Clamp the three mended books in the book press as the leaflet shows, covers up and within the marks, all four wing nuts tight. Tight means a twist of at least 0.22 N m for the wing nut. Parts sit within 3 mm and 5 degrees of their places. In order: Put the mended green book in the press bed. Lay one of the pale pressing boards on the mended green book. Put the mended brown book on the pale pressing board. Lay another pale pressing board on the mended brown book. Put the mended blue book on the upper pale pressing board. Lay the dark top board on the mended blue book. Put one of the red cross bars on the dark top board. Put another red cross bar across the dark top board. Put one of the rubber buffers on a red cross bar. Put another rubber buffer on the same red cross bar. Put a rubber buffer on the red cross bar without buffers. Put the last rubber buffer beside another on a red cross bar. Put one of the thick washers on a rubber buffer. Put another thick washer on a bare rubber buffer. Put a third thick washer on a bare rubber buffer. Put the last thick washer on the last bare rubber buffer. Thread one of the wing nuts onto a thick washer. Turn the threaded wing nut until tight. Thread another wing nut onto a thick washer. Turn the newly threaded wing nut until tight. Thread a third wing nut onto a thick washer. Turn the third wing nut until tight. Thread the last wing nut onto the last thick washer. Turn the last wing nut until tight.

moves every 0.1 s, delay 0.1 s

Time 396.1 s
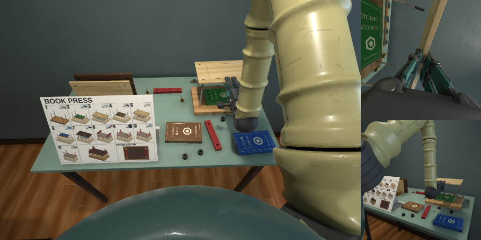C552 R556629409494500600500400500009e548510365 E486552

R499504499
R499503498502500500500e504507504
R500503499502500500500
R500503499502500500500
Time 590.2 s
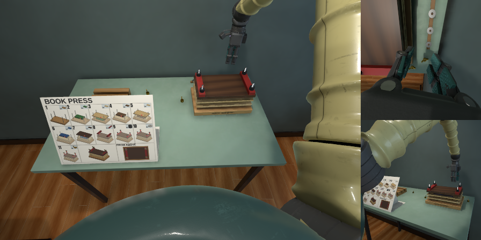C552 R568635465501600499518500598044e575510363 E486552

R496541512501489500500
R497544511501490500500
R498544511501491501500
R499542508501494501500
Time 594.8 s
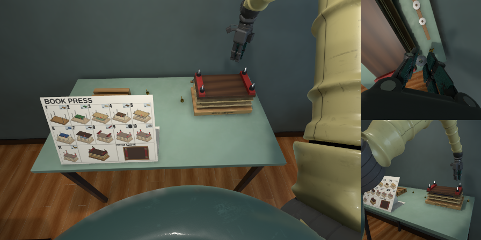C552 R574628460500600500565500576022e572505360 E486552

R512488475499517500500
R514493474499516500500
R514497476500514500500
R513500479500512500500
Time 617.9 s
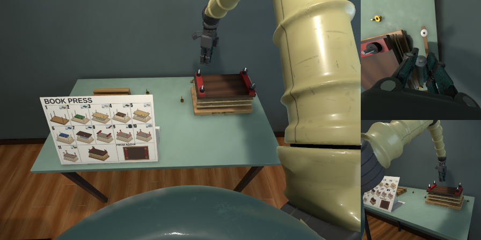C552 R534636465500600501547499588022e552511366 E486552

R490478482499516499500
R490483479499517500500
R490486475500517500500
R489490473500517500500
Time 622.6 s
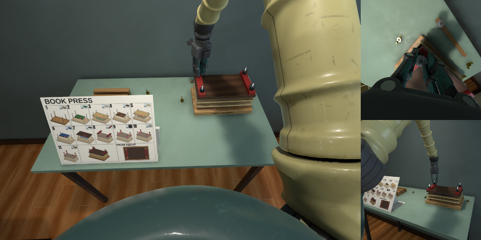C552 R524637442500600500587500549022e535496355 E486552

hold
hold
hold
hold
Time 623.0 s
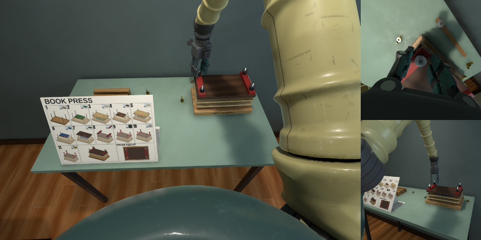C552 R524637442500600500587500549044e535496355 E486552

hold
R500489499
R500477501
R498469510
R497470519500499500500
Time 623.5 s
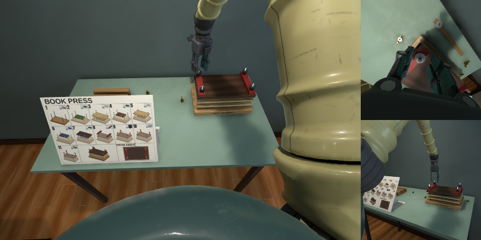C552 R524631443500600500587500549044e536494353 E486552

R498481523500494500500
R499494521499489500500
R500501516500485500500
R500504512500483500500
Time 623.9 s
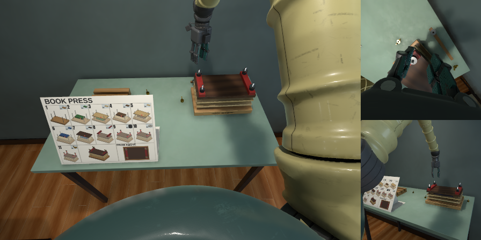C552 R523624452500600500581500559044e538495355 E486552

R499504510500483500500
R499505510501483500500
R499505510501483500500
R499505510500483500500
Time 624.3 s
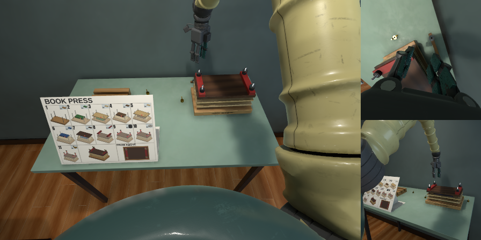C552 R523626457500600500562500578044e542500359 E486552

R499504510500483500500
R499505510500483500500
R499506511500483500500
R499509510500483500500
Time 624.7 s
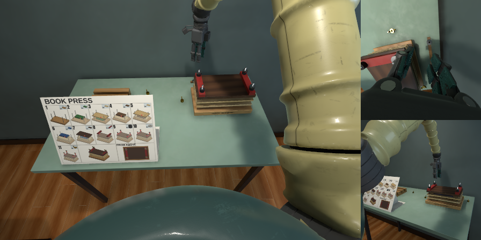C552 R522628461500600500540500592044e546505362 E486552

R499518511501484500500
R499527512501485500500
R499538512500486500500
R498545513500487500500
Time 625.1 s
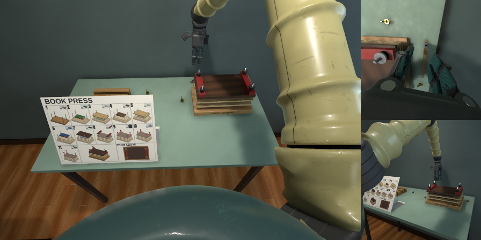C552 R522638467501600500516500599044e548514368 E486552

R499547511500488500500
R498545509501489500500
R499541506501493500500
R499537503501497501500
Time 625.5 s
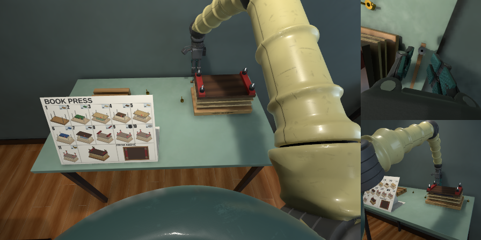C552 R522658471501600500499501600044e548531375 E486552

R499528501
R500518499
R500508499
hold
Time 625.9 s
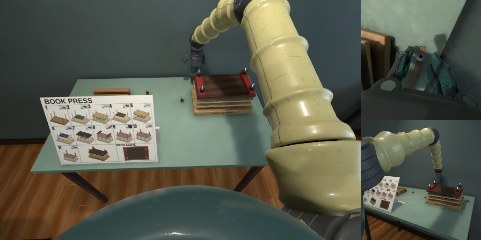C552 R522669472500600500497500600044e548540378 E486552

hold
hold
hold
R499505500
R499511501
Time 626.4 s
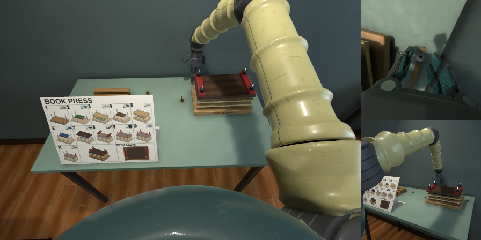C552 R522669472500600500497500600044e548541378 E486552

R500513501
R500511500500499500496
R500507499
R500503499500500500500
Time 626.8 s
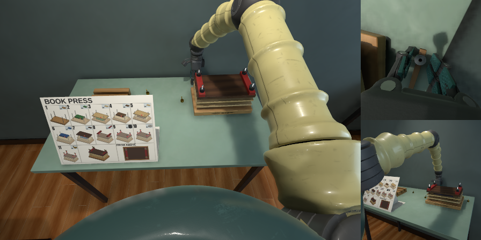C552 R521675472500600500496500600039e547545379 E486552

hold
hold
R500500500500500500496
hold
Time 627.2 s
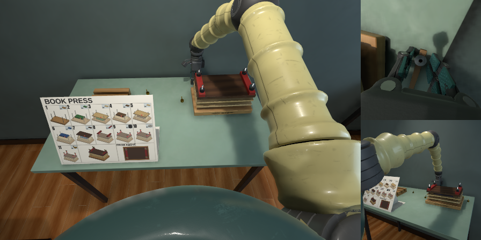C552 R522675472500600500497500600037e547545379 E486552

hold
R499499500500500500464
hold
hold
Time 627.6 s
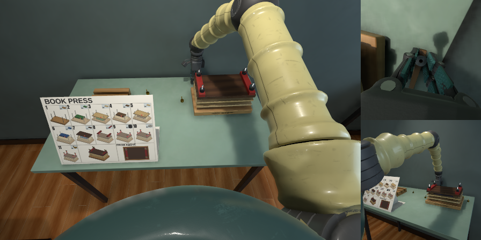C552 R521675472500600500497500600023e547546379 E486552

hold
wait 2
R500488499
R499475498
R500460497500503500500
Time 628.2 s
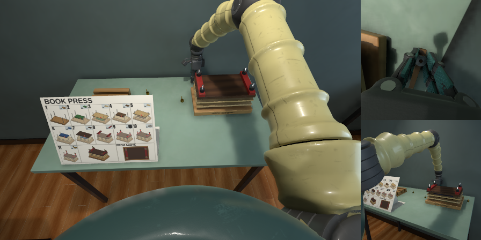C552 R521672472500600500497500600022e548544378 E486552

R501453494500506500500
R502451492500508500500
R503453491499509499500
R502453490499509499500
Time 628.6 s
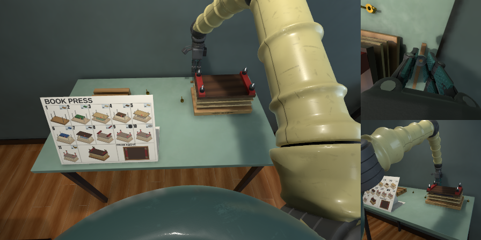C552 R522652469500600501506499600022e549529374 E486552

R500454489499510500500
R499457488499511500500
R499461487500512500500
R500472484500514499500
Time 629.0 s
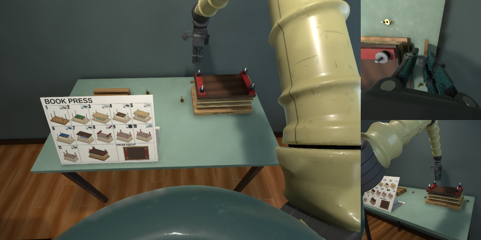C552 R523633465500600501522499598022e549513367 E486552

R501482481499516499500
R501489478499517500500
R501491477500517500500
R502492476500517500500
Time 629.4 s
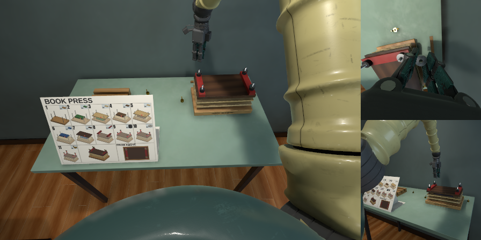C552 R523626456500600500545499589022e547501360 E486552

R501491475500517500500
R500492472499516500500
R500493468499516500500
R502496462499515500500
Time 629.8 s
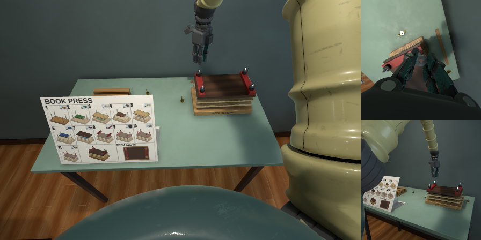C552 R524622444500600500566500575022e544491352 E486552

R502498458500514500500
R503501456500513500500e487478476
R502503455499512500500e487480477
R502505457499511500500e490483480
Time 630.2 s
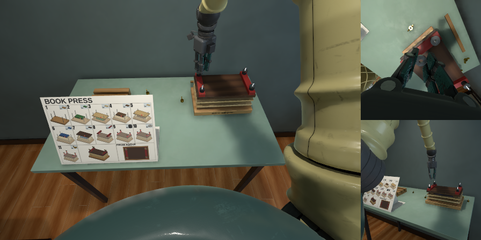C552 R525622425500600501581500559022e539480342 E486552

R503506461499510499500e492486483
R502508475499506499500e496495493
R500511489e498502501
R499511497e499504505
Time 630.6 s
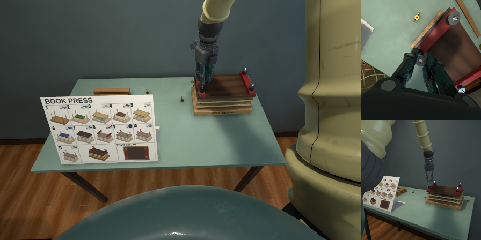C551 R526625412501600500587499549022e536475335 E486552

R499508500e499503504
R500504499e500502503
R500503499e500502502
Re500501501
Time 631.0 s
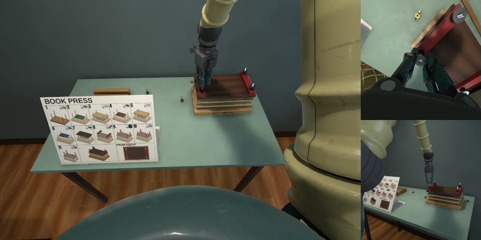C552 R526628411501600500587499549022e536476337 E486552

hold
hold
hold
R499501499
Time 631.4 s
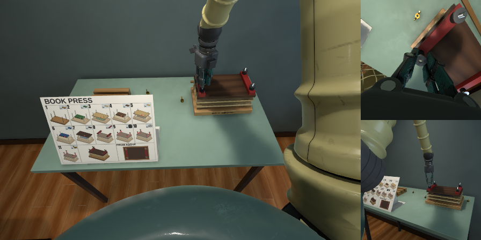C552 R526629411501600500587499549022e536477337 E486552

R499502499
R499503499
R500502499
hold
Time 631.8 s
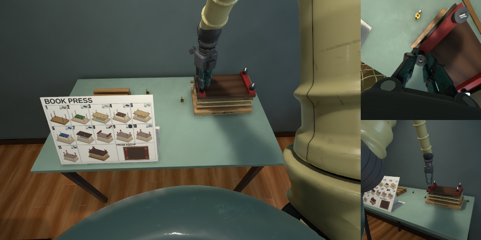C552 R525630411501600500587499549022e535477337 E486552

hold
hold
R500501499
R500503499
R500504499
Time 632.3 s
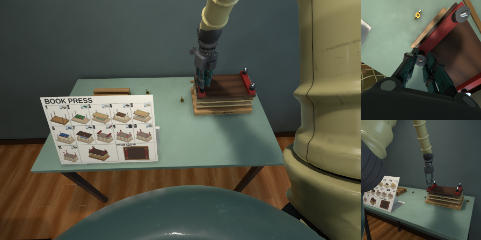C552 R526630411501600500587499549022e535477338 E486552

R500504499
R500504499
R500504499
hold
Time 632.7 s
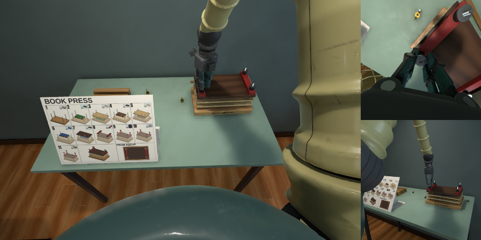C552 R526632410501600500587499549022e535478338 E486552

hold
hold
R499502499
R499504499
R499506499
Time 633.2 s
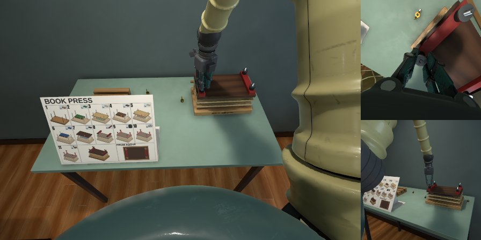C552 R525633411501600500587499549022e535479339 E486552

R500506499
R500505499
R500504499
R499503499
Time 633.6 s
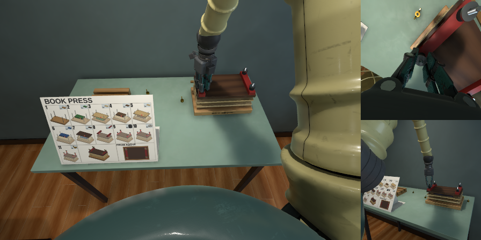C552 R525635410501600500587499549022e535480340 E486552

R499502499
hold
hold
hold
R500500499500500501522
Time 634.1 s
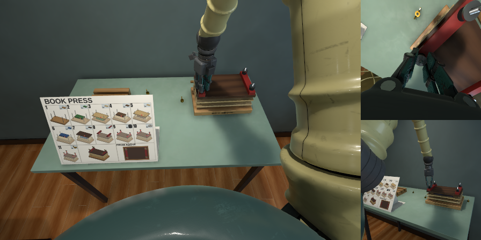C552 R525636411501600500587499549022e535481341 E486552

hold
R500499500500500500500
hold
hold
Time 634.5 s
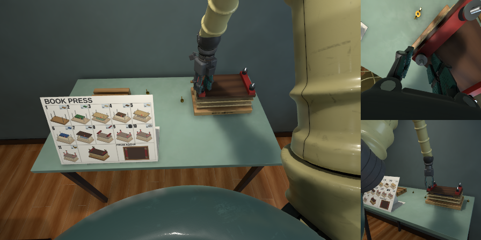C552 R525636410500600500587500549044e535481341 E486552

hold
R500500500
hold
hold
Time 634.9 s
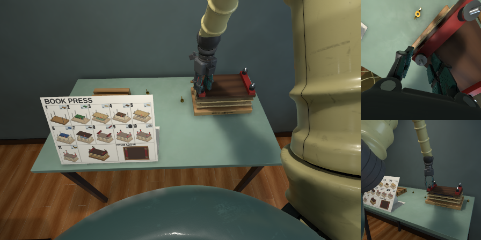C552 R525636411500600500587500549044e535481341 E486552

R499489500
R497478502
R489471506
R480472511500502500500
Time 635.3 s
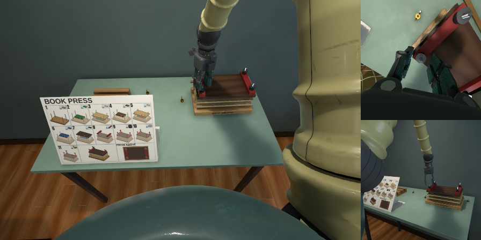C552 R524630411500600500587500549044e535478339 E486552

R472485516500507500500
R468502519500511500500
R467512520500514500500
R469517520500516500500
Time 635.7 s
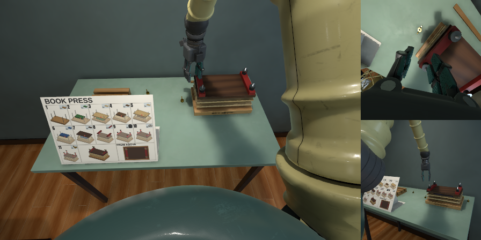C552 R512626419500600500593500538044e527479337 E486552

R476523516500514500500
R483529512500511500500e477525516
R490537509501507501500e484527518
R495543507501504501500e491529521
